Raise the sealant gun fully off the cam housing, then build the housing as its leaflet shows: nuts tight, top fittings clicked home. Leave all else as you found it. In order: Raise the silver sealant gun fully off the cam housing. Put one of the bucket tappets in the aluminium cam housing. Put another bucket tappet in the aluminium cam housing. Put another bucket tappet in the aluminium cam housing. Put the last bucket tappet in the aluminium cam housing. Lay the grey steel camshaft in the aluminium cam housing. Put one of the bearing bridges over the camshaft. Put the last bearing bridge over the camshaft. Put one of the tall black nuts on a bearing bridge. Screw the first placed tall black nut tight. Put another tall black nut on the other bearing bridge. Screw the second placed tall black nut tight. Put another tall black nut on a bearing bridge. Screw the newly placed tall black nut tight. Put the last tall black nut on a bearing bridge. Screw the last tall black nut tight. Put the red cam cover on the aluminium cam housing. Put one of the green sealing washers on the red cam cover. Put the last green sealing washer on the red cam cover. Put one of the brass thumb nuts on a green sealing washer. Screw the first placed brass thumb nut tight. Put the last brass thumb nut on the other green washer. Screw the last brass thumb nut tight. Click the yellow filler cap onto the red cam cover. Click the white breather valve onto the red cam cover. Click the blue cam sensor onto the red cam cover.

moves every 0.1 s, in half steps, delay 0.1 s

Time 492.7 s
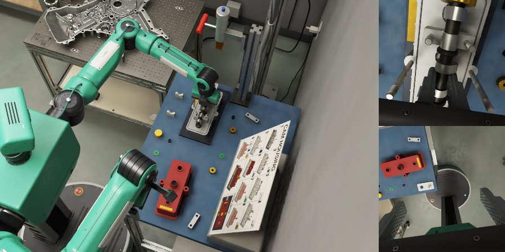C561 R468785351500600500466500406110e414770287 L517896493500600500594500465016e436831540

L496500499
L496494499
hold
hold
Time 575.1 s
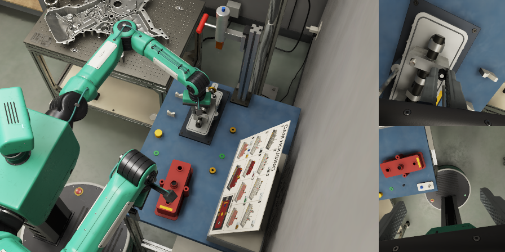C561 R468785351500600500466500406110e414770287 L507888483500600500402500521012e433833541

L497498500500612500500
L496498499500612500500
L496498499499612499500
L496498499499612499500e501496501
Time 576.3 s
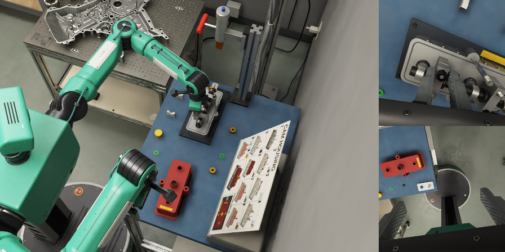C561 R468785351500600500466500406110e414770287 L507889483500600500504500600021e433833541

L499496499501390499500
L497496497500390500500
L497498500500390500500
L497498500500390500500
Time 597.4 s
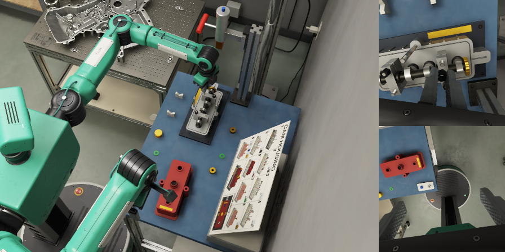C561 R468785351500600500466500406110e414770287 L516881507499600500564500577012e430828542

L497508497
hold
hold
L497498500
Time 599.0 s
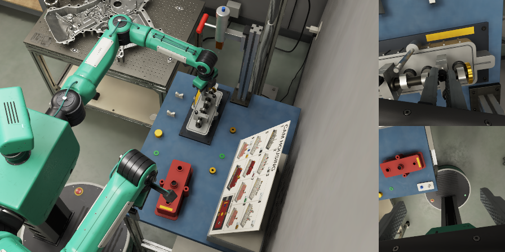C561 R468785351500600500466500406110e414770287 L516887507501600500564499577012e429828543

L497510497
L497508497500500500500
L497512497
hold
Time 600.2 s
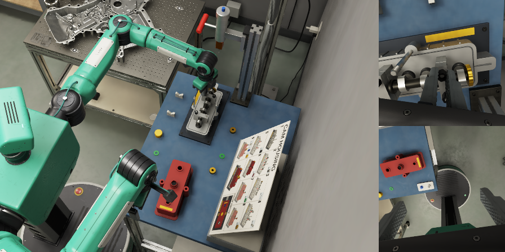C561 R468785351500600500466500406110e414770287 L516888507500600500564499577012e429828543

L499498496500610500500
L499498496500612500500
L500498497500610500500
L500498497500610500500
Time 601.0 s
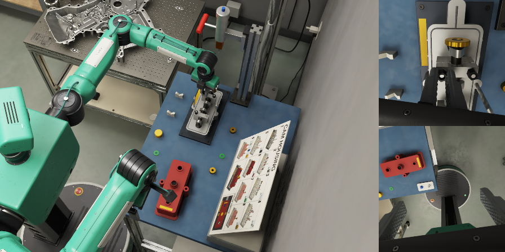C561 R468785351500600500466500406110e414770287 L516889507500600500582500442012e430828543

L501498496500610500500
L501498496500612500500
L501500496500612500500
L501500496500612500500
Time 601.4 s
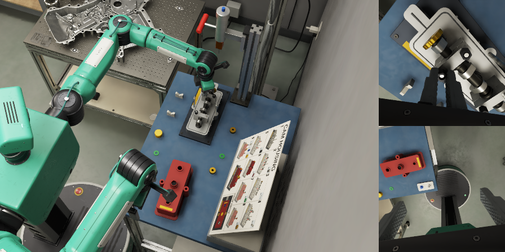C561 R468785351500600500466500406110e414770287 L516889507500600500517500401012e430828543

L501500496499612499500
L501500496499612499500
L501500496500610500500
L501500496500610500500
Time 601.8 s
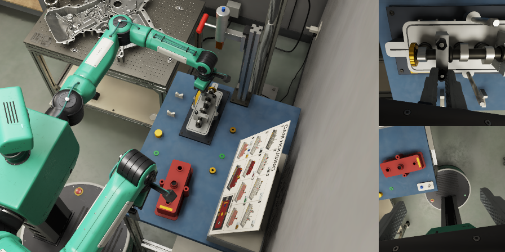C561 R468785351500600500466500406110e414770287 L516889508500600500441500419012e430829543

L501500496499610499500
L501500496499612499500
L500500494499612499500
L500500494499604499500
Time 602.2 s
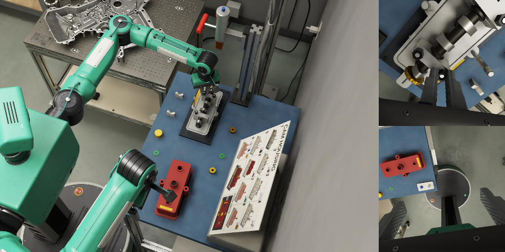C561 R468785351500600500466500406110e414770287 L516889508499600500401499485012e430829542

L500500494500568500500
L500500494500522500514
L500500494499464499509
L499500496499420499500
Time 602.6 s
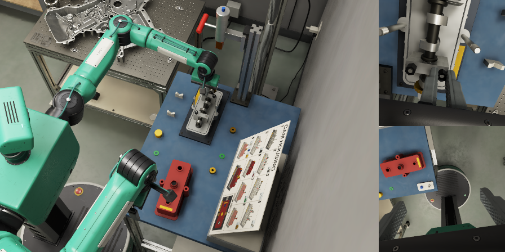C561 R468785351500600500466500406110e414770287 L516889508499600501405499533014e430829542

L496496499500398500500
L496496499500394500500
L497496500500394500500
L497498500500396500500
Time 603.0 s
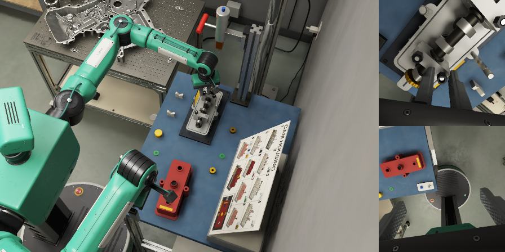C561 R468785351500600500466500406110e414770287 L516889507500600500405500469021e430829542

L499498499500394500500
L499498499500394500500
L499496499500396500500
L497496500500394500500
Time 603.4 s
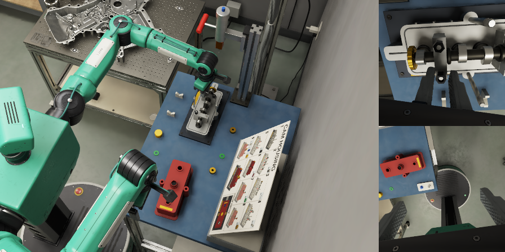C561 R468785351500600500466500406110e414770287 L516889507500600500453500412021e430829542

L496496499500394500500
L496496499500396500500
L499496499500396500500
L499496499500396500500
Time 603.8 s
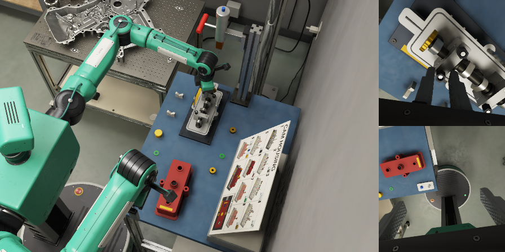C561 R468785351500600500466500406110e414770287 L516889507500600500527500404021e430829543

L497498500500394500500
L497498500500396500500
L497498500501396499500
L497498497501396499500
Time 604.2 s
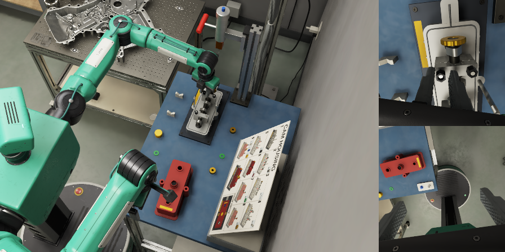C561 R468785351500600500466500406110e414770287 L516889507500600500586500449021e430829543

L496498499500394500500
L497496500500394500500
L497496500500396500500
L499496499500402500500
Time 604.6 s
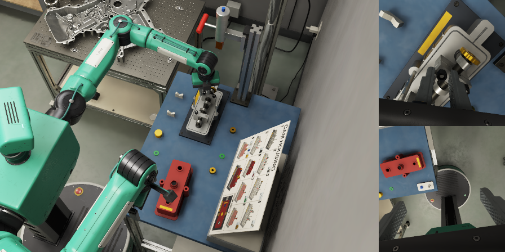C561 R468785351500600500466500406110e414770287 L516889507500600500597500522021e430829543

L499498499501438499500
L499498499501482499479
L496498499500538500500
L496498499500582500500
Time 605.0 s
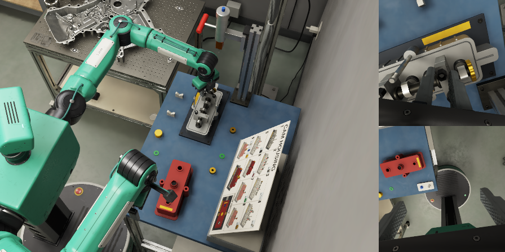C561 R468785351500600500466500406110e414770287 L516889507500600501578500563019e430829542

L499498499500602500500
L499498499500604500500
L500498500499606499500
L500498500500606500500
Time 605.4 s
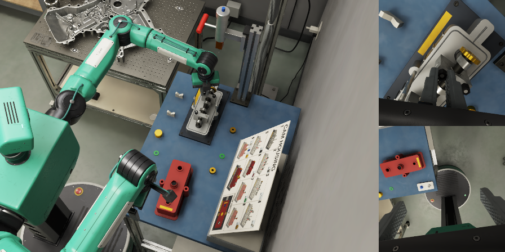C561 R468785351500600500466500406110e414770287 L516889507500600500600500503012e430829543

L501498501500604500500
L501498501500606500500
L501498501499606499500
L503498500499606499500e501500499
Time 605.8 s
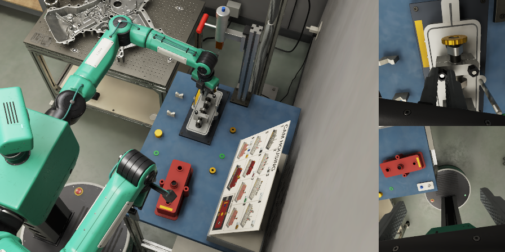C561 R468785351500600500466500406110e414770287 L516889507499600500574500433012e430829543

L501498499500604497500
L503498497500604497500
L503498497500604497500
L503498497499604499500
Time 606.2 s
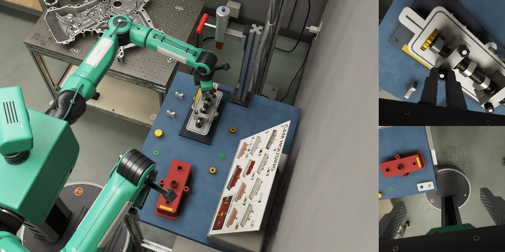C561 R468785351500600500466500406110e414770287 L515889507499600500507500400012e430829543

L503498497499606499500
L503498494499606499500
L503498494499604499500
L503498494499604499500
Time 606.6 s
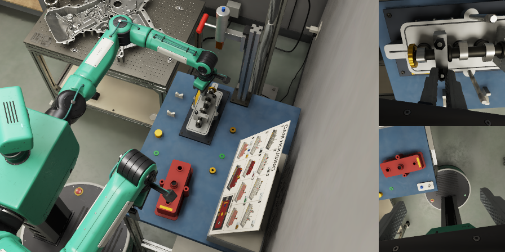C561 R468785351500600500466500406110e414770287 L516889508499600500436499423012e430829543

L501498493499606499500e506502500
L501498493499608499500
L501498493499606499500
L500498492499598499500
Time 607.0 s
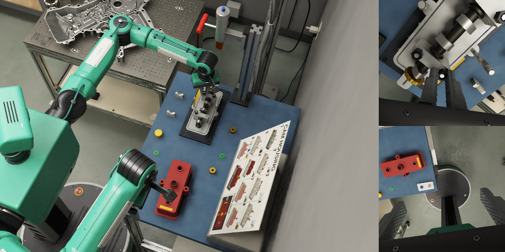C561 R468785351500600500466500406110e414769286 L516889508499600501401499488012e430829542

L500498492499562499500
L500498492497524500500
hold
hold
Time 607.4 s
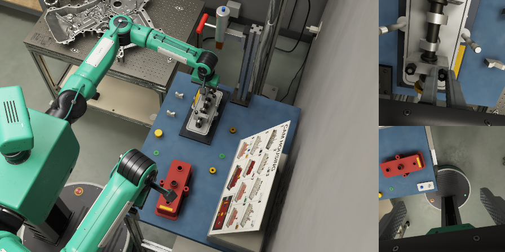C561 R468785351500600500466500406110e414770286 L516889508499600501406499534012e430829542

L499498499500500500500
hold
hold
hold
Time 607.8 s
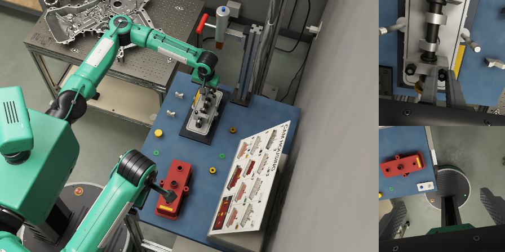C561 R468785351500600500466500406110e414770286 L516889508499600501406499535012e430829542

L497498500500500500500
hold
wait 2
L499498499500492500514
L499498496499456499509
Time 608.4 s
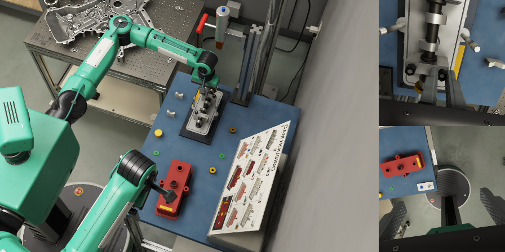C561 R468785351500600500466500406110e414769286 L516889508499600501406499535012e430829543

L497498494499418499500
L497496494500398500500
L497496497500394500500
L499496499500396500500
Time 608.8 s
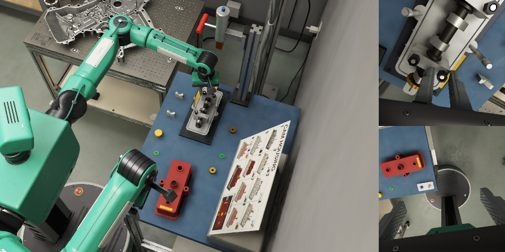C561 R468785351500600500466500406110e414769286 L516889507500600500401500487021e430829543

L497496500500394500500
L497498500500394500500
L497498500500394500500
L499496499500396500500
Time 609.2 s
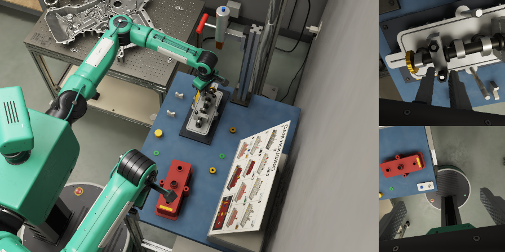C561 R468785351500600500466500406110e414769286 L516889507500600500438500422021e429829543

L499496499500396500500
L497498497500396500500
L496498499500396500500
L496498499500396500500
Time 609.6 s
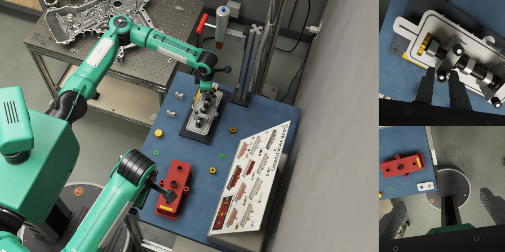C561 R468785351500600500466500406110e414769286 L516889507500600500509500400021e430829543

L497498500500396500500
L499496499500394500500
L499496499500394500500
L499496499500394500500
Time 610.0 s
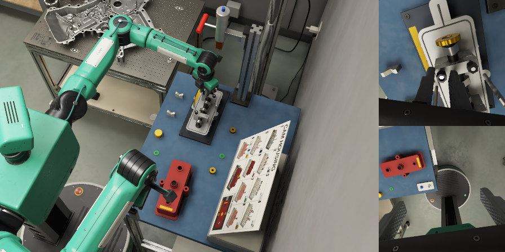C561 R468785351500600500466500406110e414769286 L516889507500600500575500434021e429829543

L497498500500394500500
L496498499501396499500
L496498499501396499500
L499496499500396500500
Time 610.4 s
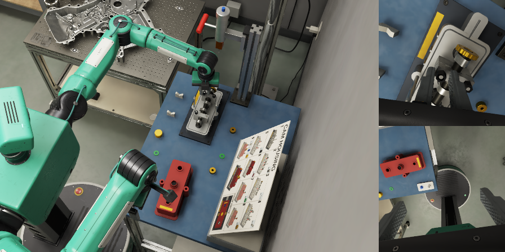C561 R468785351500600500466500406110e414769286 L516889508500600500600500504021e429829543

L499496499500402500500
L499498499500438500500
L497498497500482500479
L496498499500538500500
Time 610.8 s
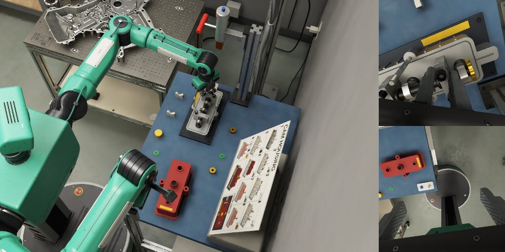C561 R468785351500600500466500406110e414769286 L516889507500600500578500563021e430829543

L496498499500582500500
L499498501500602500500
L500498500499606499500
L500498500499606499500
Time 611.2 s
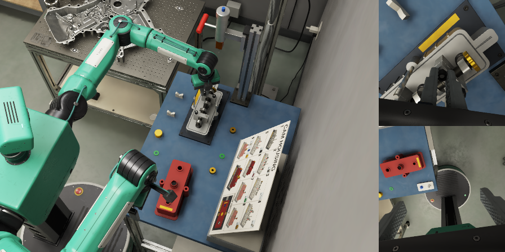C561 R468785351500600500466500406110e414769286 L516889507500600500598500522012e430829543

L500498500499604499500
L500498500501606499500
L501498501501604499500
L501498501499604499500
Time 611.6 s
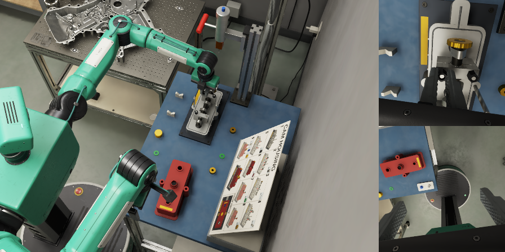C561 R468785351500600500466500406110e414769286 L516889507500600500585500448012e430829543

L500498500499606499500
L501498499500604497500
L501498499500604497500
L501498499500606497500
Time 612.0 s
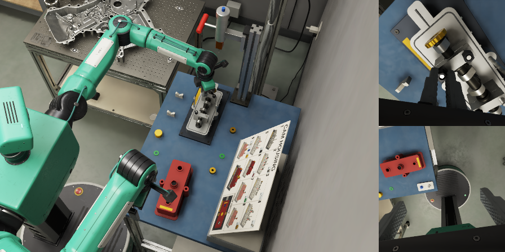C561 R468785351500600500466500406110e414769286 L516889507499600499527500404012e429829543

L501498499500606497500
L501498499499606499500
L501498499499606499500
L500498497499604499500
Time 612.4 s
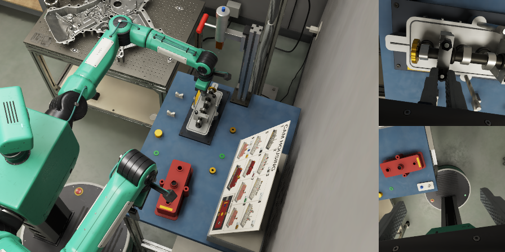C561 R468785351500600500466500406110e414769286 L516889508499600500452499412012e430829543

L500498497500604497500
L500498497500606497500
L500498497500606500500
L500498497500606500500
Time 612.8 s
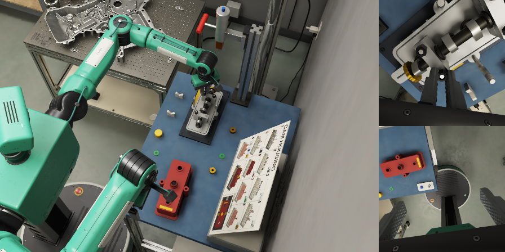C561 R468785351500600500466500406110e414769286 L516889508499600500405499469012e429829543

L500498497500598500500
L499498496499562499500
L499498496499518499515
L499498496500462500509
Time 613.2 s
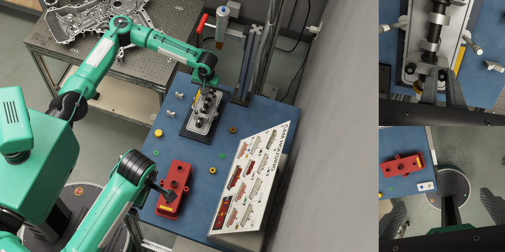C561 R468785351500600500466500406110e414769286 L516889508500600500405499532012e430829543

L497498497500420500500
L497498500500398500500
L497498500500394500500
L499498499500394500500
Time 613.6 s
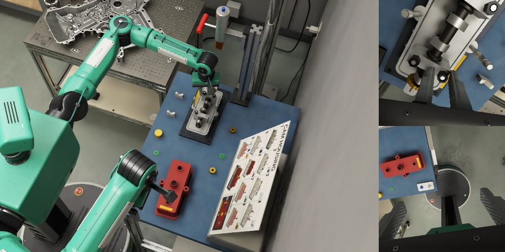C561 R468785351500600500466500406110e414769286 L516890507499600500401499487021e430829542

L499496499500396500500
L499496499500394500500
L496496499500394500500
L496496499501396499500
